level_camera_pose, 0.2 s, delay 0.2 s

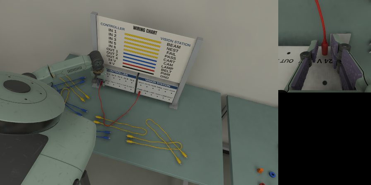R -141 969 907, 5 98 19, -97 0 25, 26. Base. Camera 1041, 9 75 66, 99 -12 0
R465742477505598519403500525026 B500500500

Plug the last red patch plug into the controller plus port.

R465742477505598517403500525013
